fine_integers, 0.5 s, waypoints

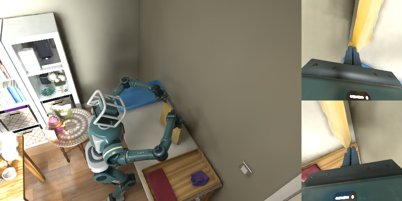R 599 -120 1080, 48 3 -88, 88 3 48, 2. L 597 178 1080, 48 -1 -87, -87 2 -48, 2. Base. Camera -37 -936 2451, 27 62 -73, 93 -36 4
59945,-12046,107979,19092,19826,5182,164,59746,17767,108022,-19156,19648,-5089,165,0,0,0

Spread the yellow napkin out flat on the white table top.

54437,-12267,104441,18725,20881,4825,0,54380,17847,104378,-18831,20712,-4737,62,0,3,0
